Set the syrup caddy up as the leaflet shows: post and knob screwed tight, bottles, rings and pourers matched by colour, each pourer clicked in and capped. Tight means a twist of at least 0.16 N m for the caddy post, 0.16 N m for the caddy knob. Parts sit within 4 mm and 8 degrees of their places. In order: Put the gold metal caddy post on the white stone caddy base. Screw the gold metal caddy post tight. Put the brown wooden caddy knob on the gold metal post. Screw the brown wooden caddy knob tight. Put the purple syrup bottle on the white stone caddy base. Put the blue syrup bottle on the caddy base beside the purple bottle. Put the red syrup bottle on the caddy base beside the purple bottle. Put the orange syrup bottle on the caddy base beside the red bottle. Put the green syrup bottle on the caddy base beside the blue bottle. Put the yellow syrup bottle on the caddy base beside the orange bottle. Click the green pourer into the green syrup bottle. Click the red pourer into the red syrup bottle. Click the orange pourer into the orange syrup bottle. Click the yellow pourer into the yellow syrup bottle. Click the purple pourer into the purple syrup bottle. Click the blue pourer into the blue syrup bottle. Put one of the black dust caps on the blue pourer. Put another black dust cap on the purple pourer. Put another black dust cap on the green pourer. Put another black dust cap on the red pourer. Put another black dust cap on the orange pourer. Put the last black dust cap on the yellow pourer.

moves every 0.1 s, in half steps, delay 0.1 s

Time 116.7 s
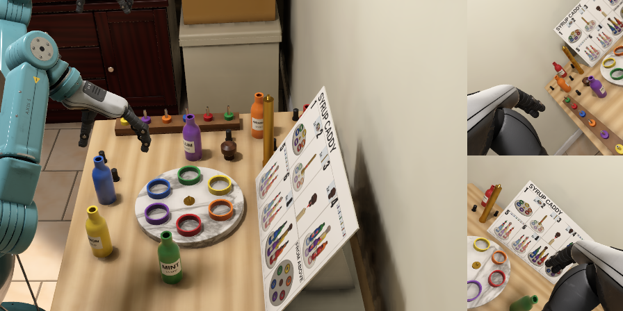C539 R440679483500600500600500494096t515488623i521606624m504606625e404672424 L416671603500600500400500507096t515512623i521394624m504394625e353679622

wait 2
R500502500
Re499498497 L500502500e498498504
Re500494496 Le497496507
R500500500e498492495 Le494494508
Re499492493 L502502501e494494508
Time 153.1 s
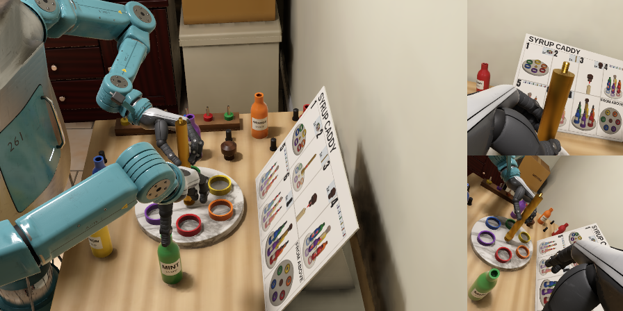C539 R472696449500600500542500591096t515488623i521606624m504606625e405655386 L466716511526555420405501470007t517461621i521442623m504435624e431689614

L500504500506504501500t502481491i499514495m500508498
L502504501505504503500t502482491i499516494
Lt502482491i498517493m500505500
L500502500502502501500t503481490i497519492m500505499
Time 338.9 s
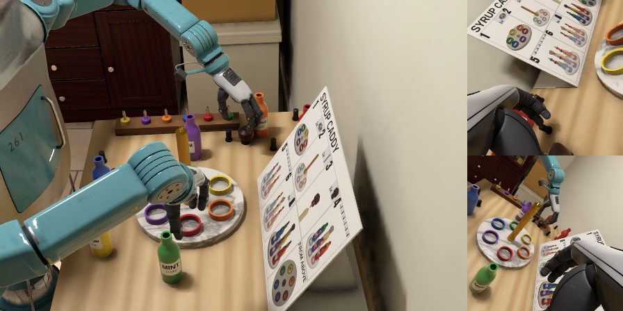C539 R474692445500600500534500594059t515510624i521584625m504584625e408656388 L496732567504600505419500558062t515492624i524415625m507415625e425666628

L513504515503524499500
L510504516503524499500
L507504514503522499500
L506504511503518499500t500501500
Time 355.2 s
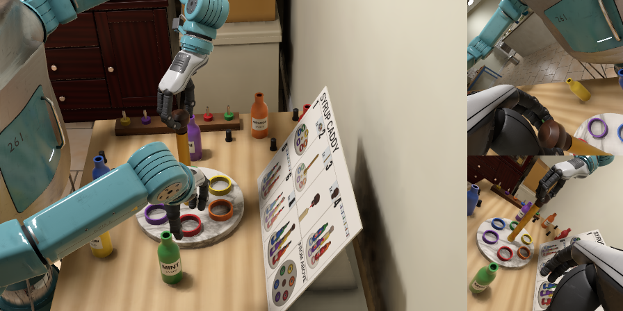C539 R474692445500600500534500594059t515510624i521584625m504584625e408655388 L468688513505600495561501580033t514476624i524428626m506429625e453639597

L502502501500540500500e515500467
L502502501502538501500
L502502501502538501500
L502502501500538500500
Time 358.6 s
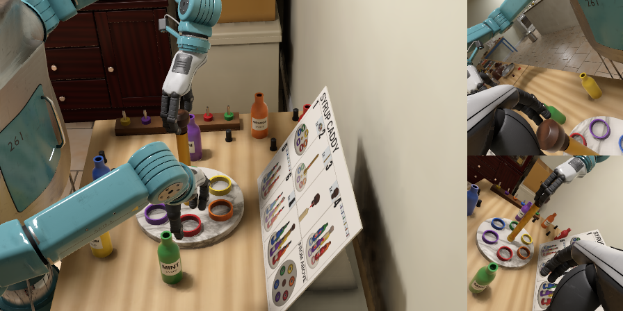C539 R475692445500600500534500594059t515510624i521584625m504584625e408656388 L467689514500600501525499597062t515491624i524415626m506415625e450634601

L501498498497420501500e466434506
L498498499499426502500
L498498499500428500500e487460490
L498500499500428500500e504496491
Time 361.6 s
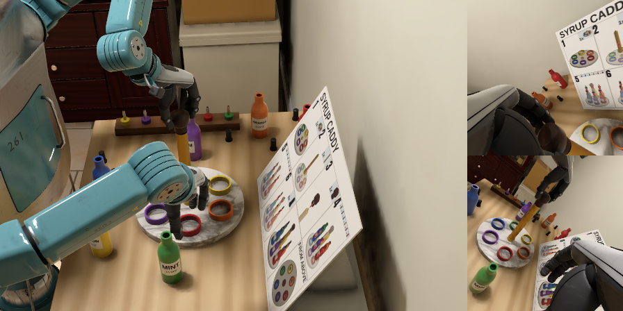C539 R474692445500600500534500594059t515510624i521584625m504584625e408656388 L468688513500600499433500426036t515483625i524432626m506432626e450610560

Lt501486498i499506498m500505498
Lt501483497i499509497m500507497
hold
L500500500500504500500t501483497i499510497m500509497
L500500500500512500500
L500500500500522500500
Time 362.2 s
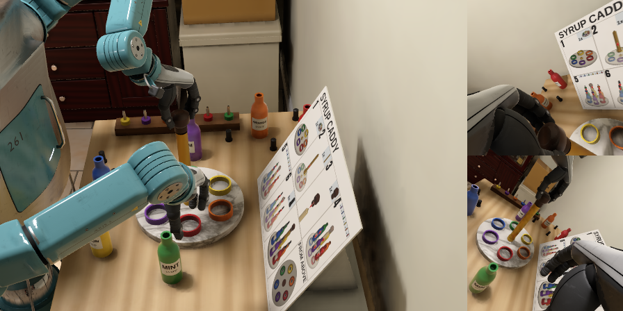C539 R474692445500600500534500594059t515510624i521584625m504584625e408656388 L468689512500600499431500428033t515481624i524433625m506433625e450610560

L500500500500530500500
L500500500500536500500
L498500499500538500500
L498500499500540500500e496494529
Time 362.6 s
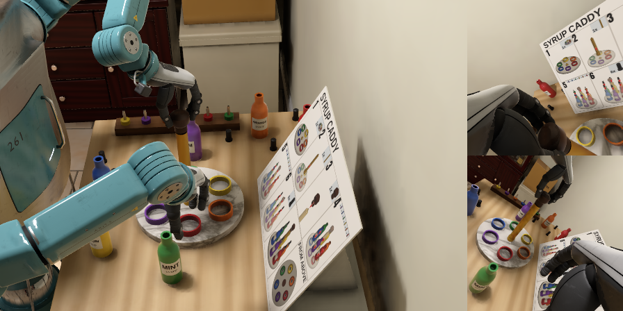C539 R474692445500600500534500594059t515510624i521584625m504584625e408656388 L468689512500600499416499445033t515481624i524433625m507433625e450610565

L498500499500540500500
L497500501500538500500
L497500501500538500500
L497500501500538500500
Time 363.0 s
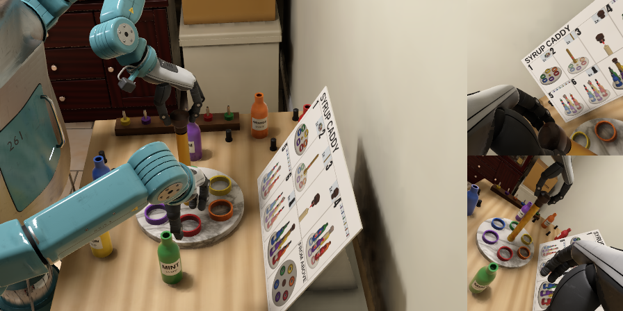C539 R474692445500600500534500594059t515510624i521584625m504584625e407656388 L467689512500600499404499471033t516480624i524432625m507433625e449610571

L497500501500538500500
L497500501500530500500
L497500501500516500500
hold
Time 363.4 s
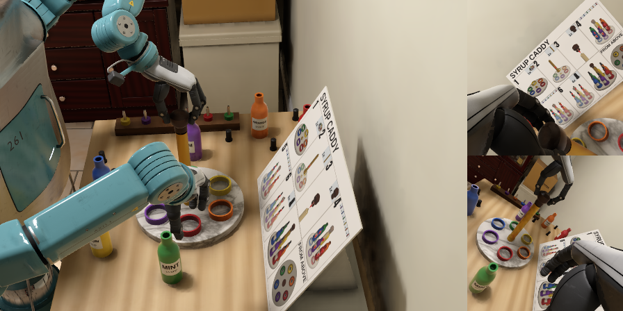C539 R475692445500600500534500594059t515510624i521584625m504584625e407656388 L467688512500600500400500495033t516480624i524432625m507433625e449612579

hold
L499500502500514500500
L499500502500530500500
L497500501500538500500e490508540
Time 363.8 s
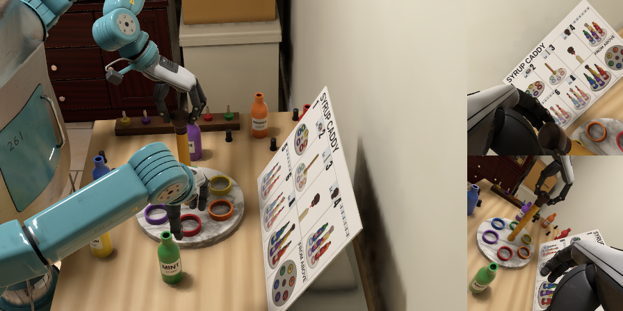C539 R474692445500600500534500594059t515510624i521584625m504584625e407656388 L467688512500600500400500503033t516480624i524432625m507433625e449612581

L497500501500538500500
L497500501500538500500
L497500501499538502500
L497500501499540502500
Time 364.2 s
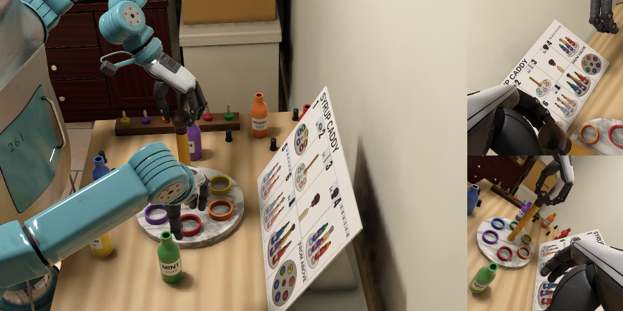C539 R475692445500600500534500594059t515510624i521584625m504584625e408656388 L467688512500600500406500534033t516480624i524432625m507433625e447616591

L497500501500540500500e490514535
L497500501500538500500
L499500502500538500500
L499500502499538502500
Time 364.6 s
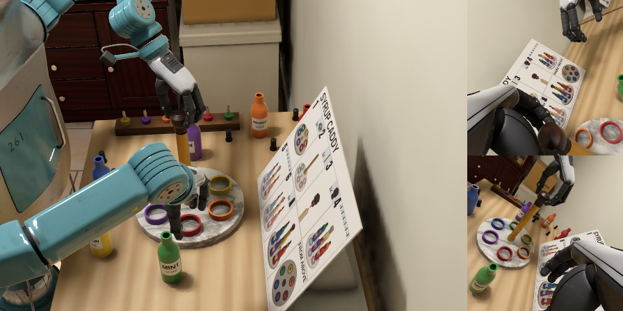C539 R474692445500600500534500594059t515510624i521584625m504584625e408656388 L467688512500600500417500556033t516480624i524432625m507433625e446618596

L499500502499538502500
L499500502500538500500t499484497
L498500504500538500500e493508519
L498500504500538500500
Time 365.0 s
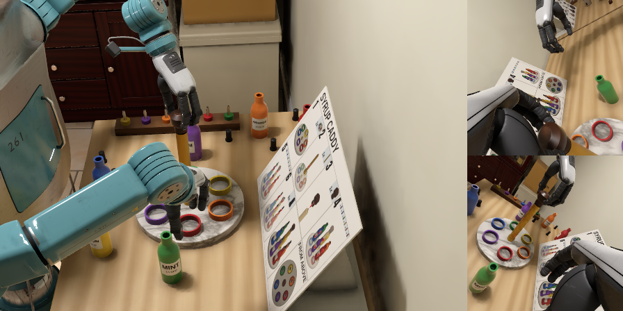C539 R474692445500600500534500594059t515510624i521584625m504584625e408656388 L467689513500600500436500577033t516480624i524432625m507432625e445622602

L499500502500538500500
L501500503499538502500
L501500503499540502500
L501500503500540500500
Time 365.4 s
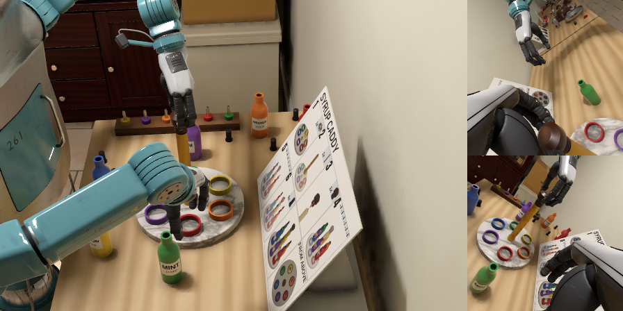C539 R474692445500600500534500594059t515510624i521584625m504584625e407656388 L467689513500600500460500592033t515480624i524432625m507432625e444624604

L501500503502538501500
L501500503502538501500
L501500503499538502500
L500500504499538502500
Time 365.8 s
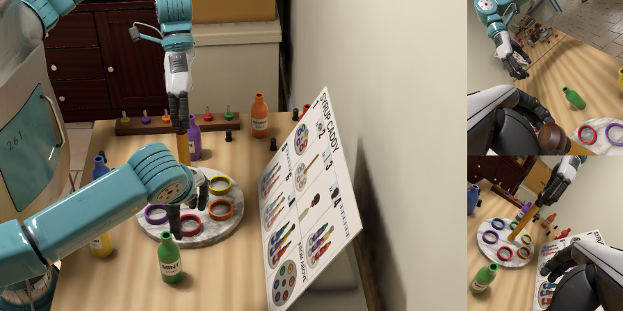C539 R474692445500600500534500594059t515510624i521584625m504584625e407655388 L467688513500600500488500599033t515480624i524432625m507432625e446629605

L501500503500538500500
L501500503502538501500
L500500504502540501500
L500500504500540500500e515514483
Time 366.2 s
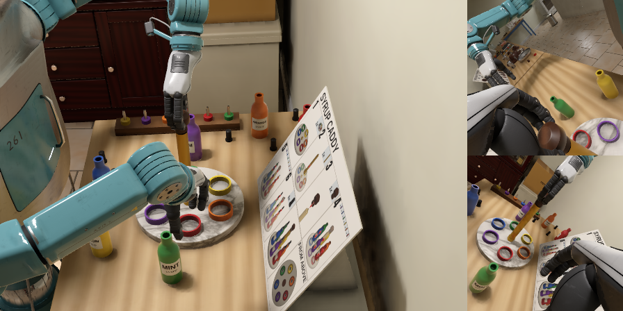C539 R474692445500600500534500594059t515510624i521584625m504584625e407655388 L467688513500600500516500599033t515480624i524432626m507432625e449634603

L500500504500538500500
L501500503501538503500
L501500503501540503500
L501500503502538501500
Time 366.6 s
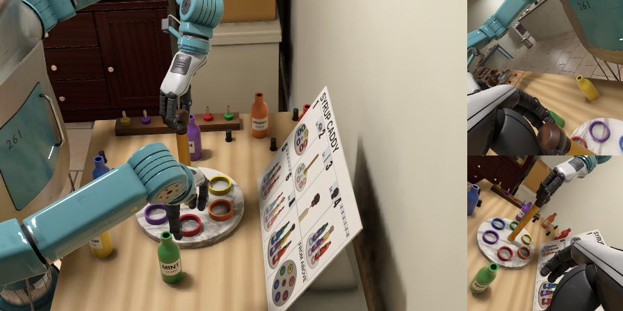C539 R474692445500600500534500594059t515510624i521584625m504584625e407655388 L467689513500600500543500590033t515479624i524432626m507432625e452637599

L501500503500538500500e515502472
L503500503500538500500
L503500503502540501500
L503500503502540501500
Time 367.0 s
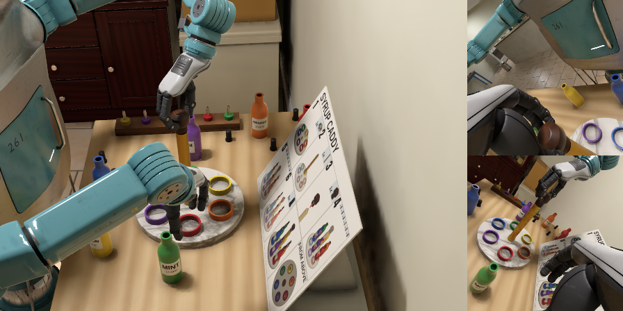C539 R474692445500600500534500594059t515510624i521584625m504584625e408656388 L467689513500600500566500575033t515479624i525432626m507432626e455639593

L503500503502538501500t502485497
L504500502502538501500
L504500502500538500500e511502466
L504500502500530500500
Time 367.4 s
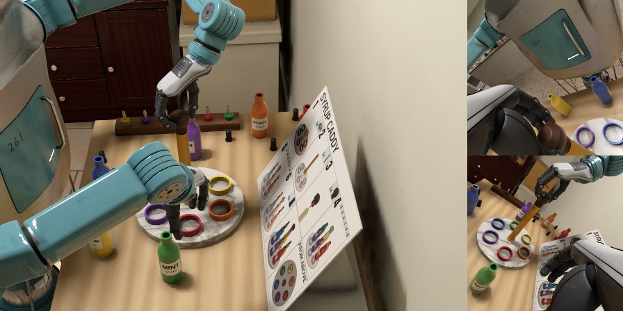C539 R474692445500600500534500594059t515510624i521584625m504584625e408656388 L467689513500600500585500553033t516479624i525432626m507432625e459641586

L504500502502522501500
L504500502502512501500
hold
hold
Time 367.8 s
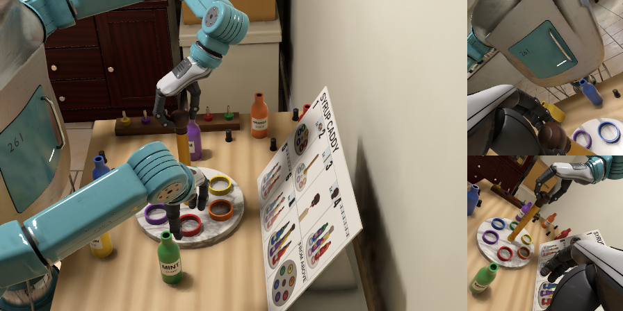C539 R474692445500600500534500594059t515510624i521584625m504584625e408656388 L467689513500600500591500541033t516479624i525432626m507432625e460641581

Lt500492499i499506499m500505499
Lt501500500i500501500m500501500
Lt500501500i500499500m500499500
Lt500502500i500499500m500499500
Lt500502500i500498500m500498500
Lt500503500i500498500m500498500
Lt500507500i499490499m500490499
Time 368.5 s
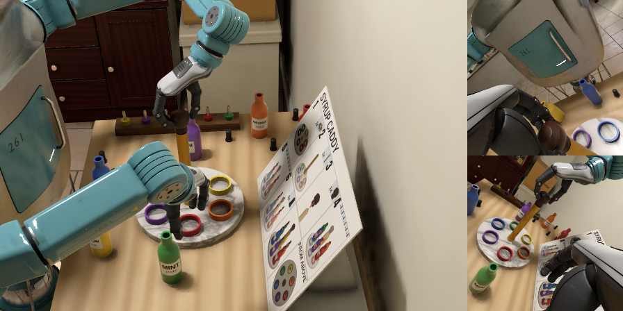C539 R474692445500600500534500594059t515510624i521584625m504584625e408656388 L468688513500600500591500541038t516481625i525428626m507429626e460641581

Lt499512500i499484499m500483499
Lt499509500i499488499m500486499
Lt499504500i500495500m500494500
hold
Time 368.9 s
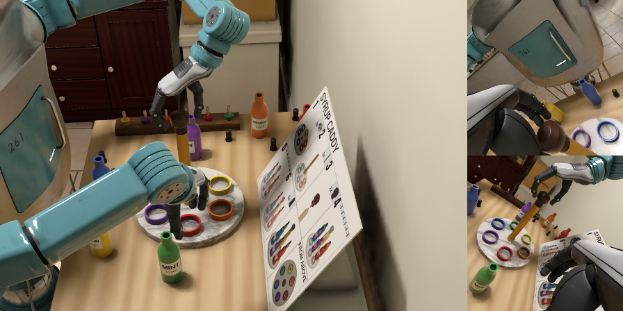C539 R474692445500600500534500594059t515510624i521584625m504584625e408656388 L468689513500600501591500541062t515491625i524415625m507414625e460641581

Li500501500m500502500
L499500502
hold
L501500503500490500500
L501500503500472500500
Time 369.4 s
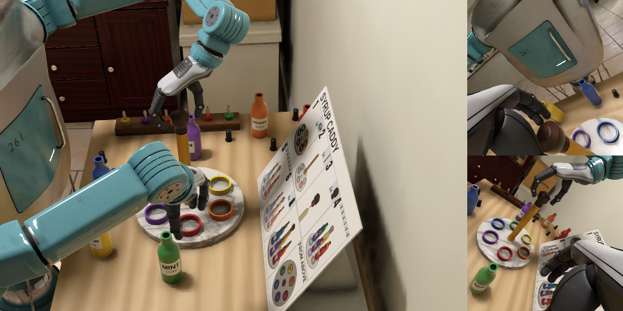C539 R474692445500600500534500594059t515510624i521584625m504584625e408656388 L468689513500600501591500542062t515492625i524415625m507415625e460641581

L499500502501446498500e482488549
L499500502501422498500
L499500502498408499500
Re501502498 L502502501498404499500e460480572
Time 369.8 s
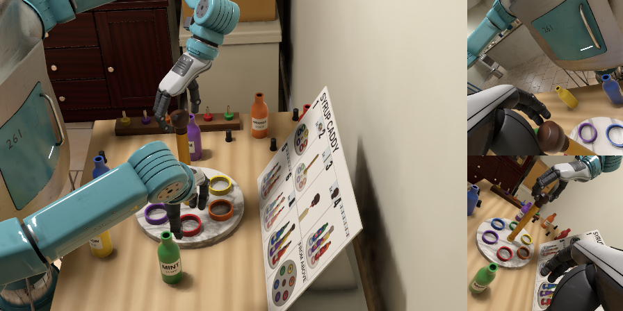C539 R474692445500600500534500594059t515510624i521584625m504584625e407655388 L467689514500600502564499577062t515492625i524415625m507415625e456639591

L502500501498404499500
L500498500497406501500e458460547
L498496499497412501500e463444527
L498498499499418502500
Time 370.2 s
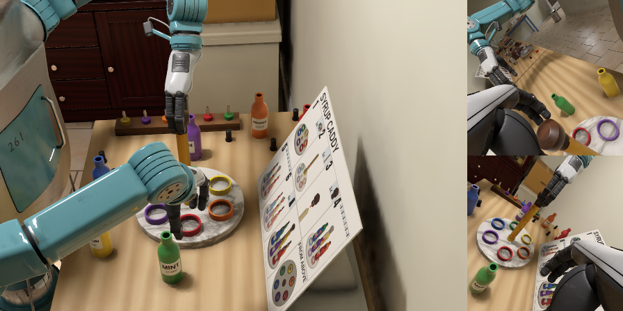C539 R474692445500600500534500594059t515510624i521584625m504584625e408655388 L467689514500600501500499600062t515492625i524415625m507415625e448633604

L498498499500422500500
L497502501500426500500e488466492
L500500500500426500500e504500491
L503500499500422500500
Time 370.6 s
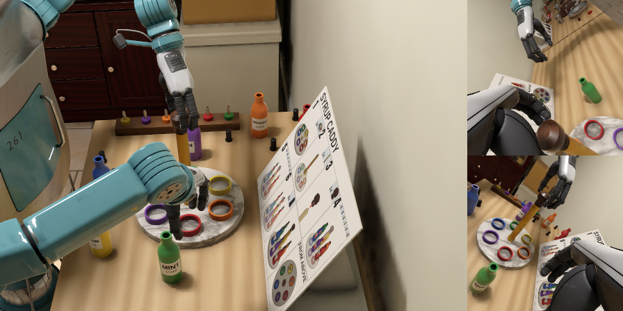C539 R474692445500600500534500594059t515510624i521584625m504584625e407655388 L466689514499600501447499585062t515492625i524415625m507415625e444622604

L503500499498412499500
L501498498498406499500
L501498498500404500500
L503500499500402500500
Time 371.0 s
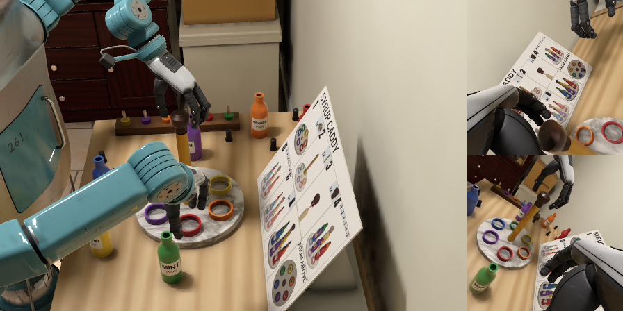C539 R474692445500600500534500594059t515510624i521584625m504584625e408656388 L467689513499600499407499536062t515492625i524415625m507415625e447620595

L501502498500402500500
L498502499502402501500e515476397
L498500499502402501500e505476399
L498500499502408501500e498482413
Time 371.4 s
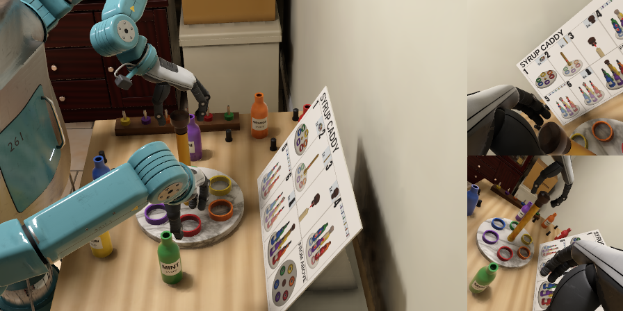C539 R474692445500600500534500594059t515510624i521584625m504584625e408655388 L467688512500600499406499467062t515492625i524415625m507415625e451614575

L498500499502426501500
L500500500502450501500t500498500i500505500m500504500
L499500502500476500500t500496500i500506500m500505500
L498500504500492500500m500505500
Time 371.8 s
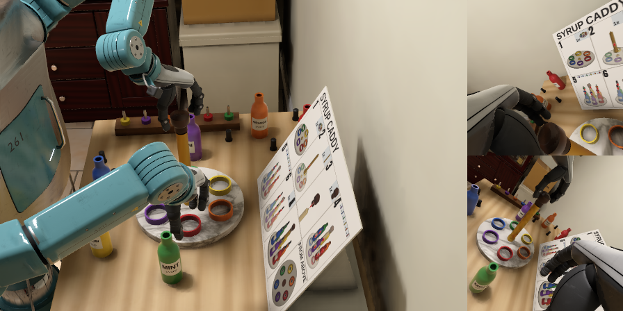C539 R474692445500600500534500594059t515510624i521584625m504584625e408655388 L468688512500600499431499427059t515491625i524417625m507417625e451612562

Lt500496500
Lt500499500m500501500
Lt500495499i500503500m500503499
Lt500498500m500503500
Lt500496500i500505500m500505500
Lt500496500i500505500m500504500
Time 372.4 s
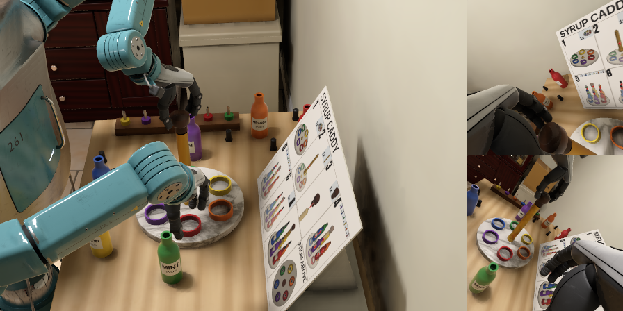C539 R474692445500600500534500594059t515510624i521584625m504584625e408655388 L467688513500600499433499426047t515485624i524423625m507422625e451612561

Lt500495500i500505500m500505500
Lt500496500i500504500m500505500
Lt500501500i500504500m500504500
Li500504500m500505500
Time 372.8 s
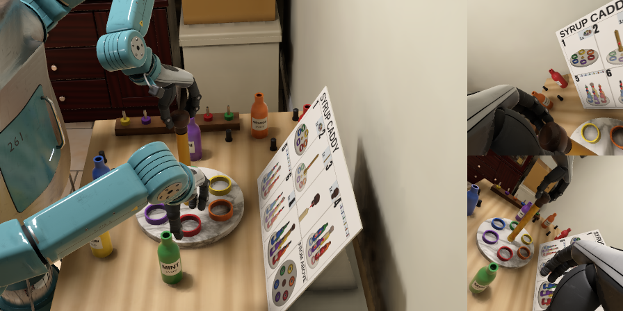C539 R474692445500600500534500594059t515510624i521584625m504584625e408655388 L467688513500600499433499426039t515482625i524428625m507428625e451612561

Li500504500m500504500
Li500499500m500504500
L500500500500502500500i500499500m500502500
L501502498500510500500t500493499i499503499m500502499
L501502498500520500500t501487498i499506499m500504498
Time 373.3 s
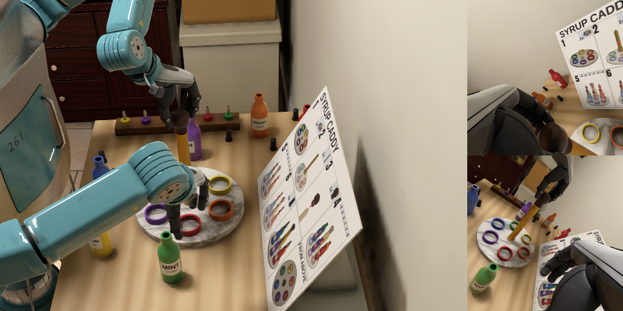C539 R474692445500600500534500594059t515510624i521584625m504584625e408655388 L468688513500600500430500428036t515483624i524431625m507432625e451612562

L498500499500528500500t501490499m500503499
L500500500500534500500t500490499m500504499
L500500500500538500500t500490499i499506499m500505499
L500500500500540500500e495494531
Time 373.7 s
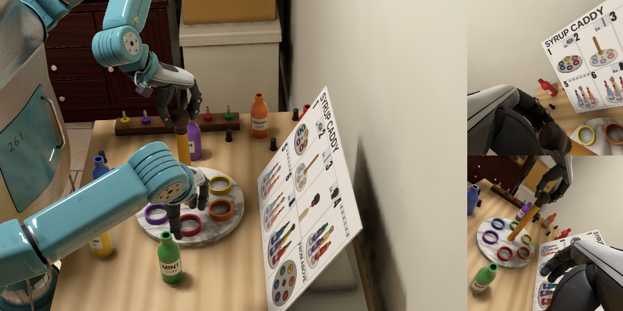C539 R474692445500600500534500594059t515510624i521584625m504584625e408655388 L467689513500600500417500444034t516481624i524432625m507432625e451612565

L500500500500540500500
L500500500500538500500t499490498
L500500500500538500500
L500500500500538500500
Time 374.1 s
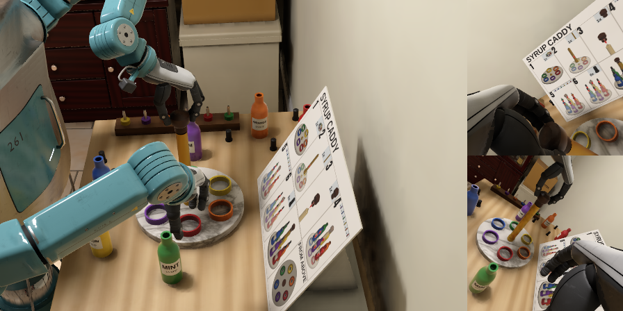C539 R474692445500600500534500594059t515510624i521584625m504584625e407655388 L467688513500600500405500469034t516481624i523431625m507433625e450612572

L500500500500538500500
L500500500500534500500
L499500502497520501500
hold
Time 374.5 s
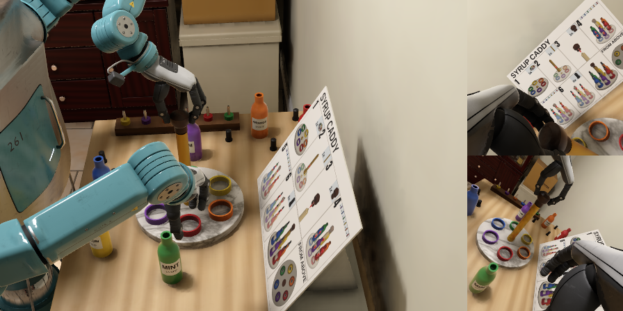C539 R474692445500600500534500594059t515510624i521584625m504584625e407655388 L467688513500600500400500495034t516481624i523431625m507432625e450614579

L499500502500500500500t499488498m499506498
Lt499486497i500508498m499507497
Lt499485497
L499500502500510500500i499508498
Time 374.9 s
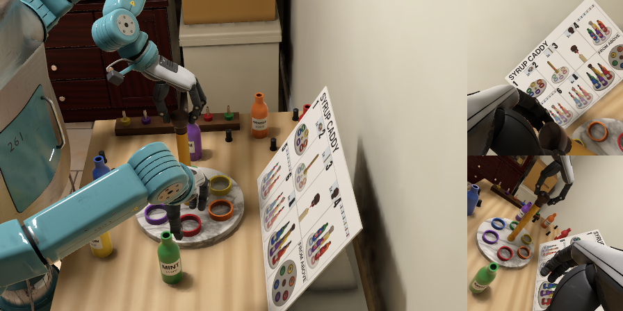C539 R474692445500600500534500594059t515510624i521584625m504584625e407655388 L467689513500600499400500496033t516480624i524432625m506433625e450614581

L498500499500526500500e493502525
L497500501500536500500
L499500502500538500500
L500500500500540500500
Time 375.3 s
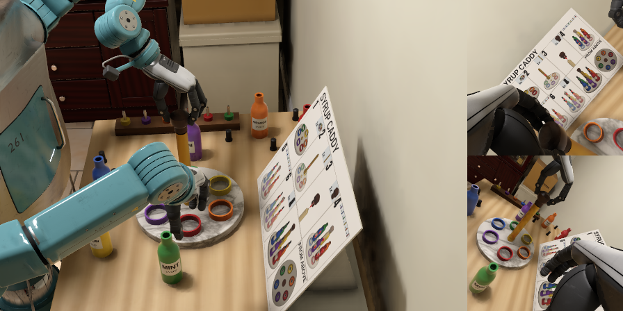C539 R474692445500600500534500594059t515510624i521584625m504584625e408656388 L467689513500600500402500518033t516480624i524431625m506433625e449616587

L497500501499540502500
L499500502499540502500
L499500502500538500500e490512535
L497500501500538500500
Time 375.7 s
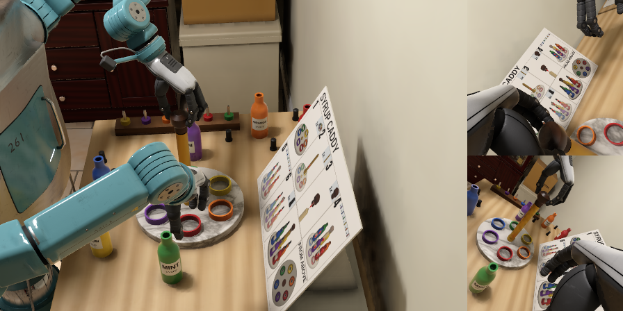C539 R475692445500600500534500594059t515510624i521584625m504584625e408656388 L467689513499600500409500542033t516480624i524431625m506432625e448619594

L497500501500540500500t498487498i499509498
L499500502500540500500
L499500502500538500500
L499500502500538500500
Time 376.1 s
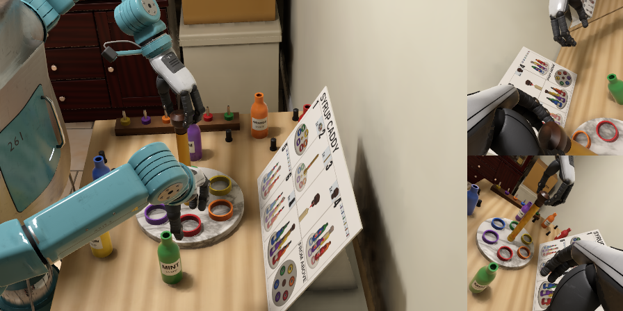C539 R475692445500600500534500594059t515510624i521584625m504584625e407655388 L467689513500600500425500566033t515479624i524431625m506432625e446622600

L499500502499540502500
L499500502499540502500e492508516
L500500504500538500500
L500500504500538500500
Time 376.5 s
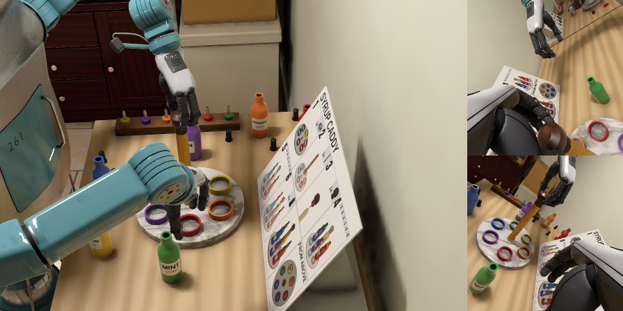C539 R474692445500600500534500594059t515510624i521584625m504584625e407655388 L467689513499600500446500584033t514479624i524431625m506432625e445625604

L501500503500540500500
L501500503500540500500
L501500503500538500500
L499500502502538501500
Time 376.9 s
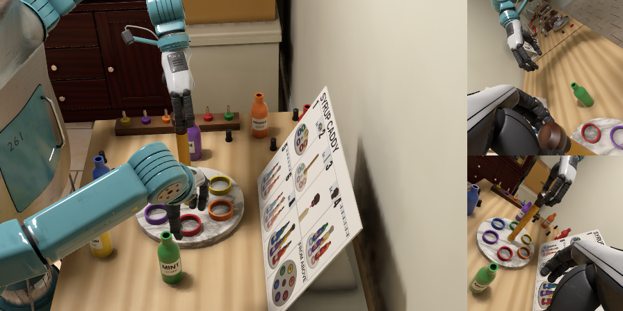C539 R474692445500600500534500594059t515510624i521584625m504584625e407655388 L467689513500600500472500596033t514479624i524431626m506432625e445628606

L499500502502540501500
L501500503500540500500
L501500503500538500500
L501500503500538500500
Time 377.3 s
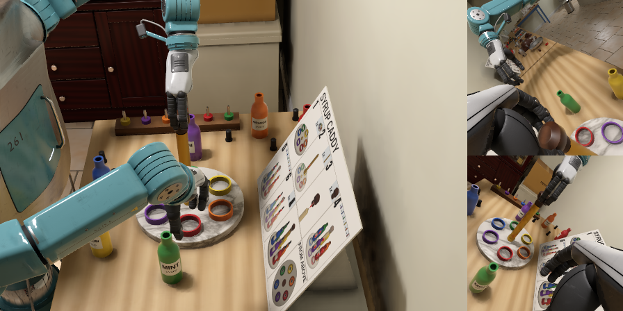C539 R474692445500600500534500594059t515510624i521584625m504584625e407655388 L467689513500600500500500600033t514479624i524431626m506432625e448633605

L501500503500540500500e514512484
L501500503500540500500
L501500503500540500500
L503500503502538501500
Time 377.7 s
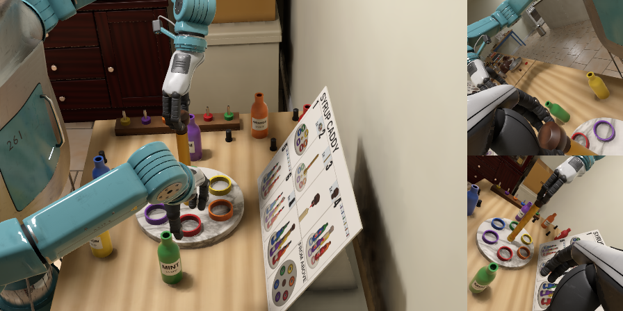C539 R474692445500600500534500594059t515510624i521584625m504584625e407655388 L467689513500600500528500596033t514479624i524431626m506432625e451636602

L503500503502538501500
L503498503500540500500
L503498503500540500500
L503500503500538500500e513500471
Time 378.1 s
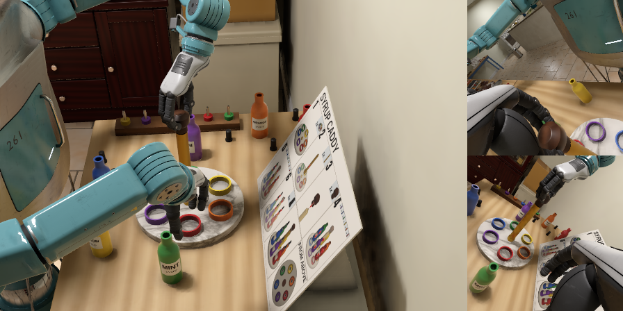C539 R474692445500600500534500594059t515510624i521584625m504584625e407655388 L467688513500600500554500584033t514479624i524431626m506431625e454639596

Re502506501 L503500503500538500500t501488497i498510497
L503500503501538498500
L503500503503540499500
L503500503502540501500
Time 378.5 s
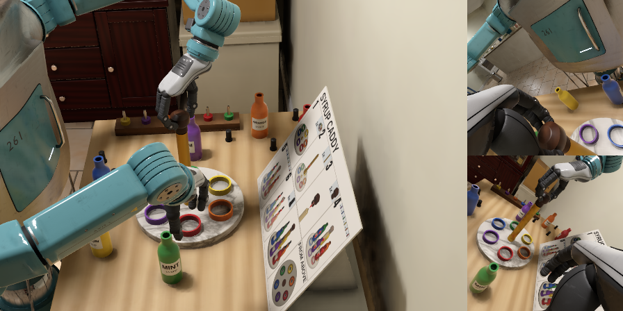C539 R474692445500600500534500594059t515510624i521584625m504584625e408656388 L467689513500600500575500566033t514479624i523430625m506431625e457640590

L502500505500538500500
L503500503500532500500e508498473
L503500503501526498500
L503500503503516499500
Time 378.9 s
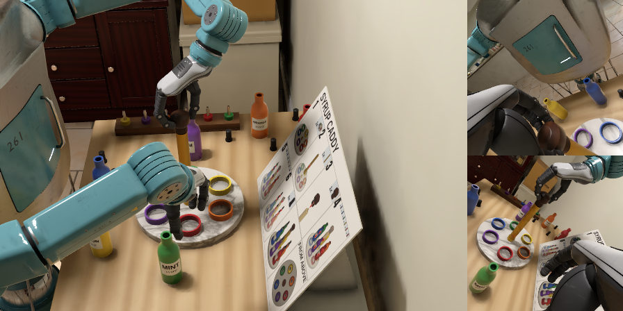C539 R474692445500600500534500594059t515510624i521584625m504584625e408656388 L467689513500600500590500543033t514479624i523431625m506431625e460641582

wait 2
L505500504500500500500t501489498i499509498m501507498
Lt501495499i500504499m500503499
Lt500501500i500499500m499500500
Lm500499500
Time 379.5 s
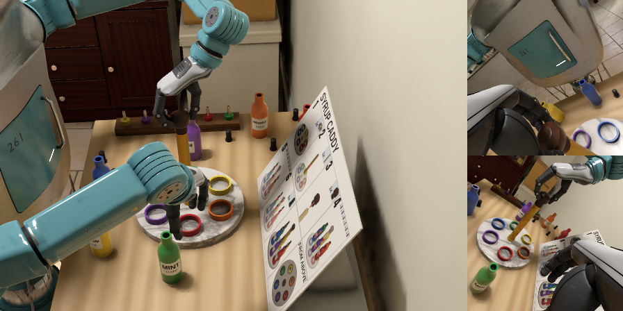C539 R474692445500600500534500594059t515510624i521584625m504584625e408656388 L468689513500600500591500541033t514479624i523430625m506431625e460641581

Lt500502500i500499500m500499500
Lt500503500i500499500m500499500
Lt500505500i500497500m500497500
Lt501509501i500489500m500489500
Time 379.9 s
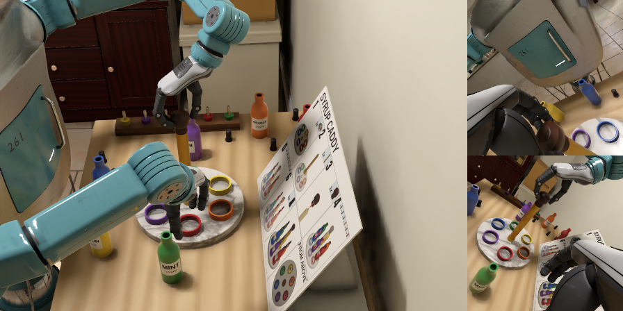C539 R474692445500600500534500594059t515510624i521584625m504584625e408656388 L468689514500600500591500541040t514482624i524427625m505427626e460641582

Lt501510500i500485499m501484499
Lt501507500i500490500m501488499
Li500496500m501496500
hold
